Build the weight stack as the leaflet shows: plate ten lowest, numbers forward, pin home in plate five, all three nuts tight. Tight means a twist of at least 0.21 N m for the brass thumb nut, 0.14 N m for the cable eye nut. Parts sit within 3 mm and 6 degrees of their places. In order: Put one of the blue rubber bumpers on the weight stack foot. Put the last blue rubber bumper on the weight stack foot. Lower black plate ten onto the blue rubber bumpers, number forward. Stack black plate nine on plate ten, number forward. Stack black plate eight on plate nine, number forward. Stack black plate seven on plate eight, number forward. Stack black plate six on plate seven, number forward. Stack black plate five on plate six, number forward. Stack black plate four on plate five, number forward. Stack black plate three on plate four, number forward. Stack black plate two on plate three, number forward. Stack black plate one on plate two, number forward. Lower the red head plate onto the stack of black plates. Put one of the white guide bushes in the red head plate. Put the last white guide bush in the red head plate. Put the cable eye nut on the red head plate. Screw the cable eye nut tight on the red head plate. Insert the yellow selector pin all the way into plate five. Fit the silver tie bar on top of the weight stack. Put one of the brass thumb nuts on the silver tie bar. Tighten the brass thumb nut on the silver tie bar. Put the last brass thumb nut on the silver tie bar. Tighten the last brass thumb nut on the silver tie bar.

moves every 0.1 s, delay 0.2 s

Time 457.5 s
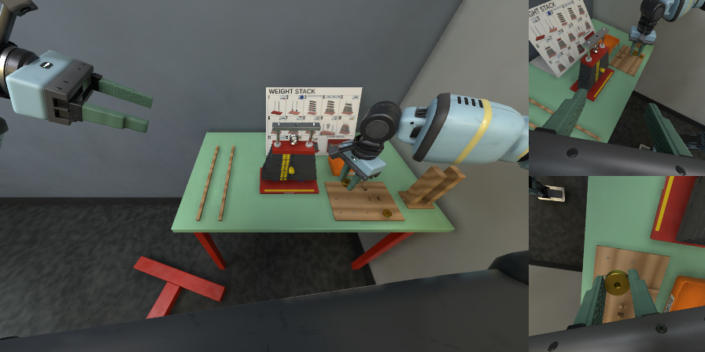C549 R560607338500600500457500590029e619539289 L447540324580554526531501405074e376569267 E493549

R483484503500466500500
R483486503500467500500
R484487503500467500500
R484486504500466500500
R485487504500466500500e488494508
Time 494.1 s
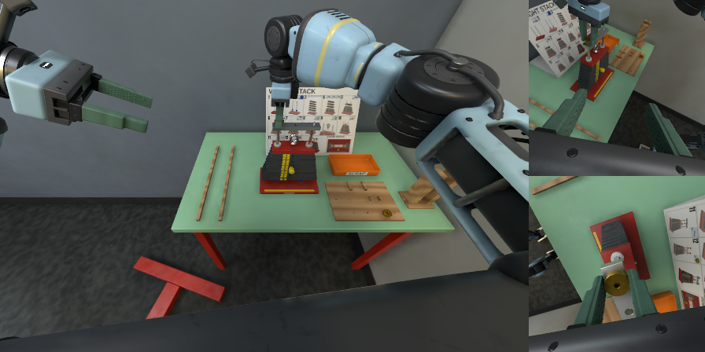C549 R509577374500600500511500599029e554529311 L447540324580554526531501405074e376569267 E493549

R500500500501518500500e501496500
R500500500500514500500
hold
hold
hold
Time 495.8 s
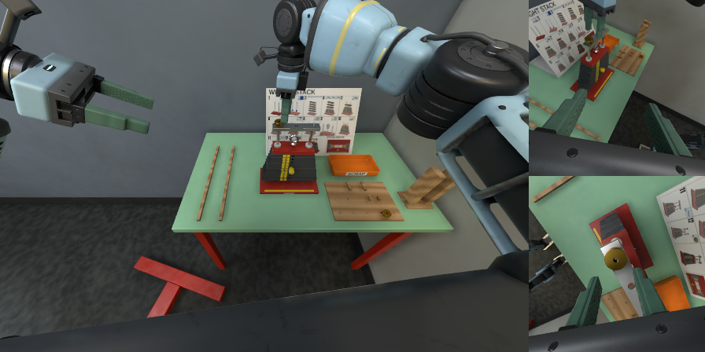C549 R514570372500600500525500597041e560525311 L447541325580554526531501405074e376569267 E493549

R548500480499487500500
R546509481499486500500
R545520482499485500500
R544525483499485500500
R543528483499486500500
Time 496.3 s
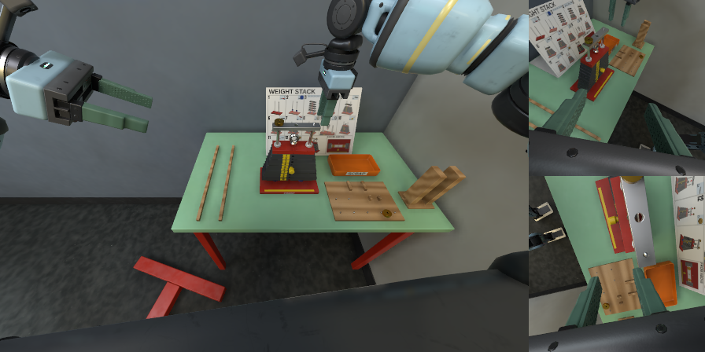C549 R540567361500600500499500600041e590522305 L447540324580554526531501405074e376569267 E493549

R542529483500486499500
R541530483500487499500e535512478
R540531484500489500500
R539532485499491500500
R538533484499493500500
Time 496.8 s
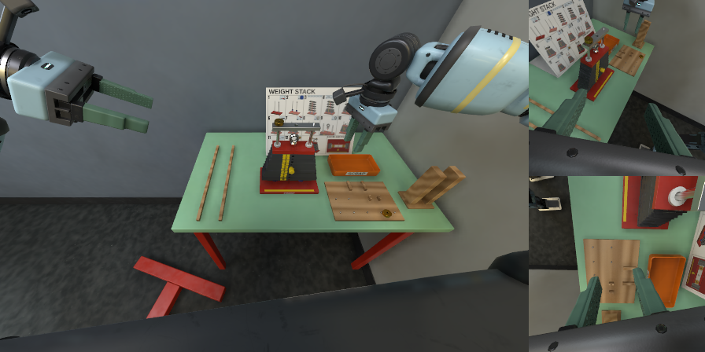C549 R563583351500600501474499596041e612531294 L447541324580554526531501405074e376569267 E493549

R537532483
R538532482
R539532482
R539532483
R538532483
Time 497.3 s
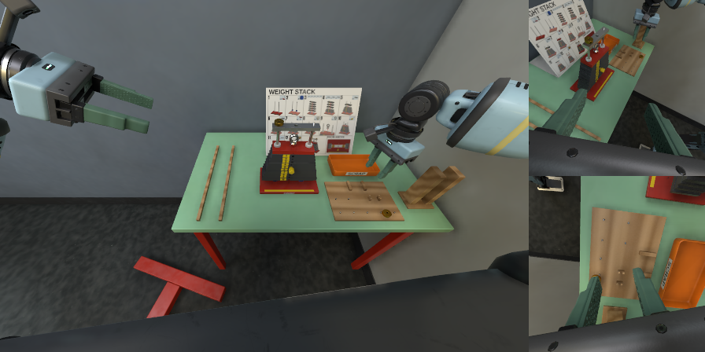C549 R584601342500600500466500594041e627539281 L447541324580554526531501405074e376569267 E493549

R537532484
R536533485
R532532487
R522528490
R511522494
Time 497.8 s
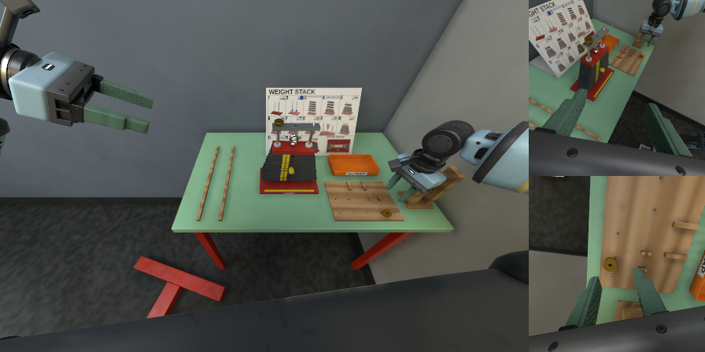C549 R605619333500600500466500594041e636545267 L447541324580554526531501405074e376569267 E493549

R504513497
hold
hold
hold
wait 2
R500499501
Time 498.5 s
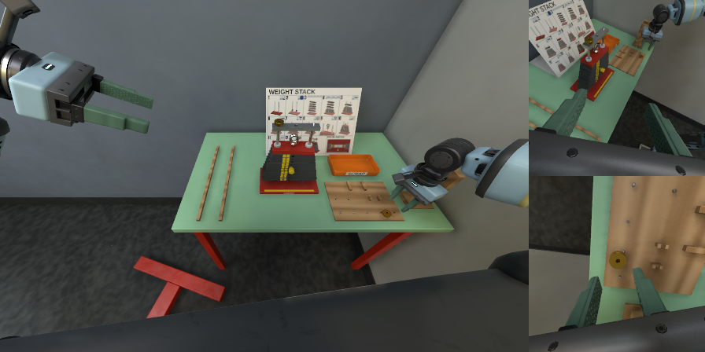C549 R609627331500600500466500594041e637547263 L447541324580554526531501405074e376569267 E493549

hold
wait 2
R499508500
R498517500e497500507
R499525500
R499528501
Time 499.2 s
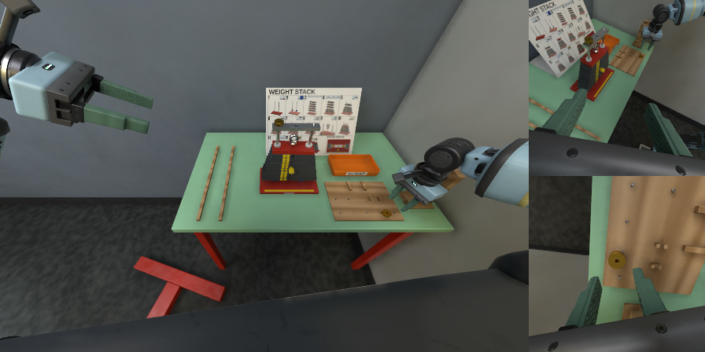C549 R609628331500600500466500594041e637548264 L447541324580554526531501405074e376569267 E493549

R500526500
R501521499
R500516499
R500513499
R500507500
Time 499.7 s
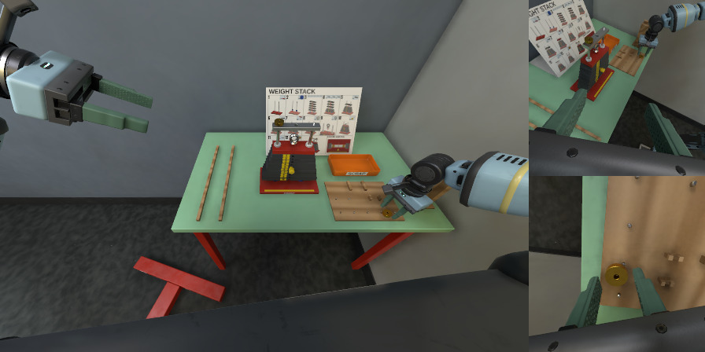C549 R609640331500600500466500594041e635550268 L447540324580554526531501405074e376569267 E493549

hold
hold
R500500500500500500460
hold
hold
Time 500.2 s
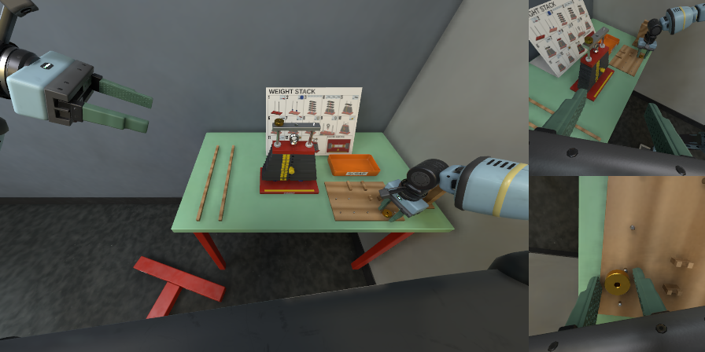C549 R609644331500600500466500594041e634551269 L447540324580554526531501405074e376569267 E493549

hold
R500498499
R499490500
R497480500500499500500
R491470503501496500500
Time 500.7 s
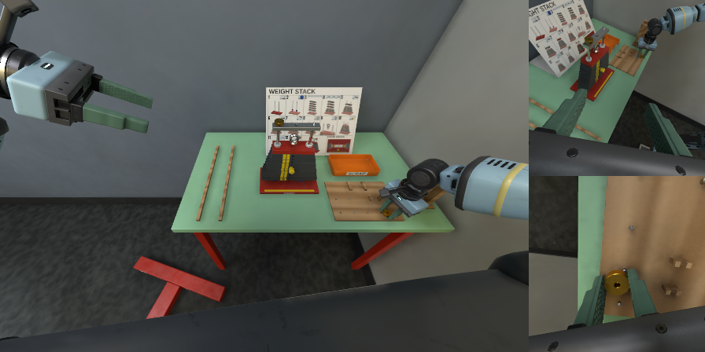C549 R608644331500600500466500594028e634551269 L447541324580554526531501405074e376569267 E493549

R484464505500493500500
R478465508500491500500
R475470509500490500500e494490512
R479478508499492500500
R485485505499494500500
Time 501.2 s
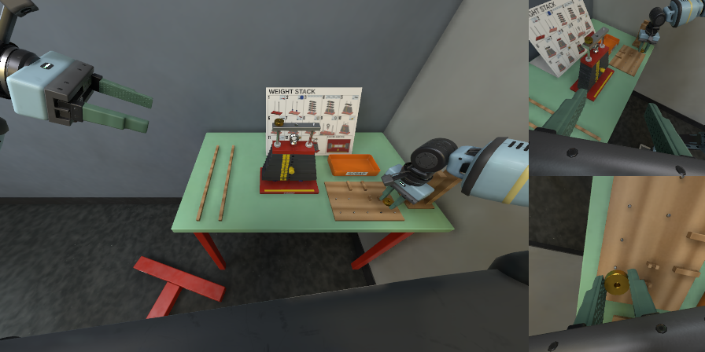C549 R601627334500600501456499590028e635547268 L447540324580554526531501405074e376569267 E493549

R492493502
hold
hold
hold
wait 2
R501500500
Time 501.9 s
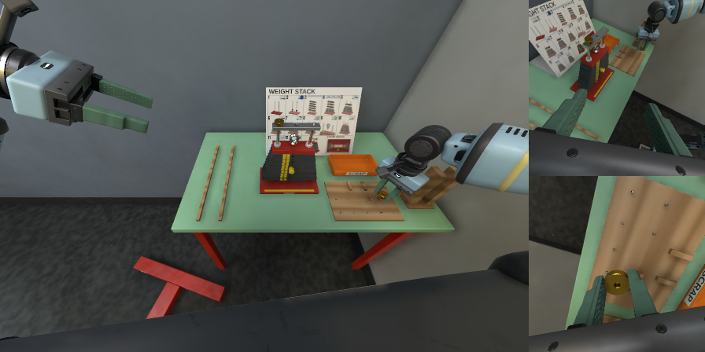C549 R595621335500600500449500586028e633545272 L447540324580554526531501405074e376569267 E493549

hold
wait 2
R492493500500492500500
R484485501500483500500
R478479502500475500500
R475477501500470500500
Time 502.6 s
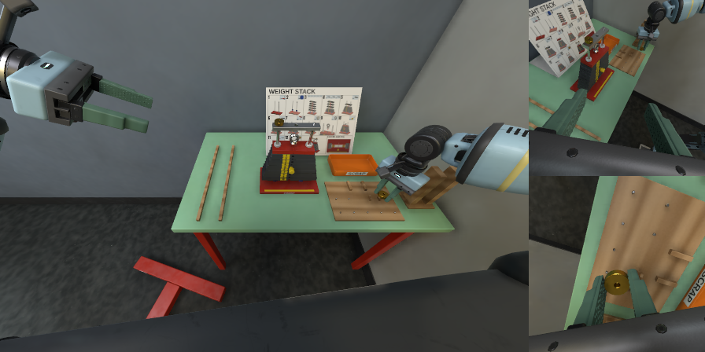C549 R594620335500600500445500584028e633545272 L447540324580554526531501405074e376569267 E493549

R474476501500467500500
R476477502500466500500
R477479503500466500500e492490511
R478481503500466500500
R480481504499466500500
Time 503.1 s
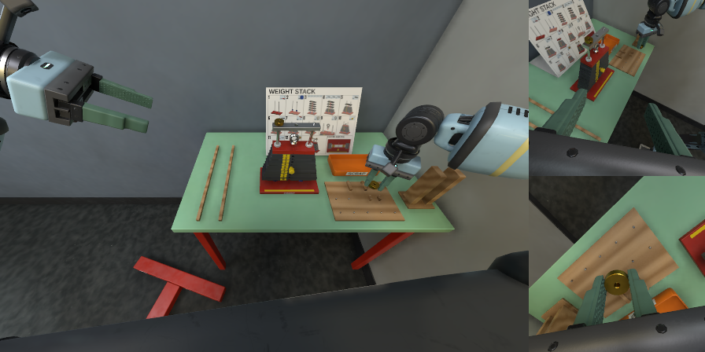C549 R582608336500600500409500542028e630542277 L447540324580554526531501405074e376569267 E493549

R481482505499466500500
R482483505500466500500
R482483505501466500500e489490511
R482483506500466500500
R482483508500466500500
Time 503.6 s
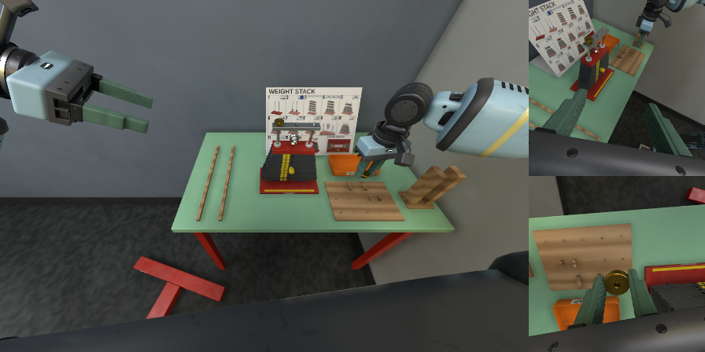C549 R571598339500600500402500478028e624538284 L447540324580554526531501405074e376569267 E493549

R483485509500466500500
R483484510500466500500
R483484510500466500500
R484485511500466500500e485493512
R484485513500466500500e484492512
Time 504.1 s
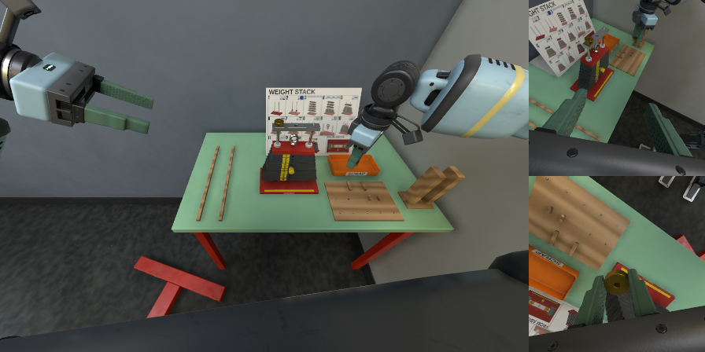C549 R561589343500600500435500424028e617535290 L447541324580554526531501405074e376569267 E493549

R484484513500466500500e483493512
R484485514501466500500e482494512
R484486515501466500500e481495512
R484487517500466500500e478495513
R483485519500466500500e476494513
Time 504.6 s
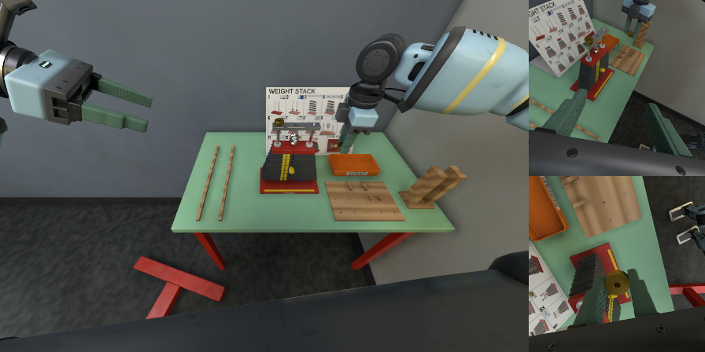C549 R553581349500600500488500401028e608530297 L447540324580554526531501405074e376569267 E493549

R482484521500466500500e473493513
R482484522500466500500e470493513
R481483524501466500500
R480486523501468500500
R482492520501476500500
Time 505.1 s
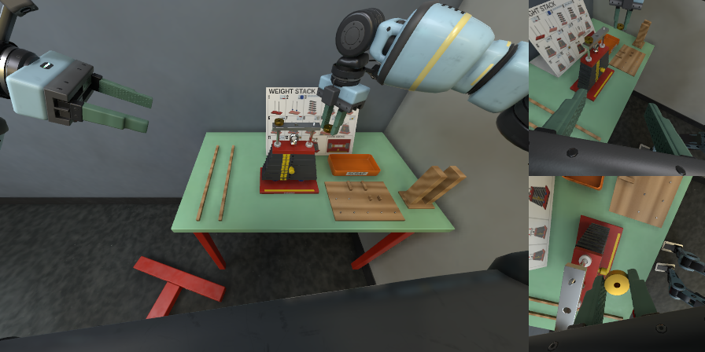C549 R543572361500600499555499416028e594527304 L447540324580554526531501405074e376569267 E493549

R486496516501484500500
R493499509500491500500
hold
hold
R500500500
